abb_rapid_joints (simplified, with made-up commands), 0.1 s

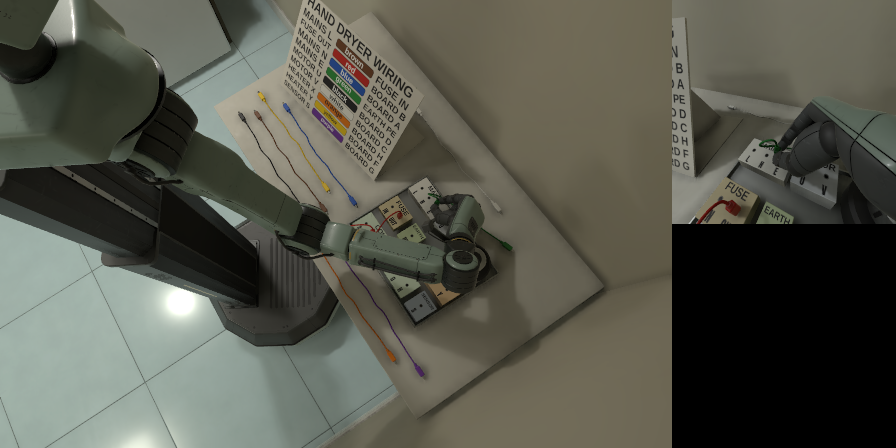R joints 19 22 78 52 -101 -33, 585 23 957, -37 49 -79, 80 60 0, 0, tips 21 43 149, 22 68 151, 8 54 75, -14 52 66. Torso joints 750. Base. Camera 396 -329 2045, -7 28 -96, 100 -3 -8
MoveAbsJ [19.3,22.2,78.2,51.8,-100.7,-33.0], v10, fine, tool0;
g_MoveTo 0.0;
Set_thumb [20.5,43.2,148.5];
Set_index [21.5,68.4,150.8];
Set_middle [8.4,54.4,74.9];
Set_ring [-13.6,52.2,66.4];
Set_torso [750.1];
Set_base [0.0,0.0,0.0];

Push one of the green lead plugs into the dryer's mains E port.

MoveAbsJ [20.0,22.1,77.0,53.6,-100.0,-34.6], v80, fine, tool0;
g_MoveTo 0.1;
Set_thumb [22.6,59.0,143.5];
Set_index [24.4,51.4,144.8];
Set_middle [8.4,54.4,75.9];
Set_ring [-13.7,52.2,67.5];
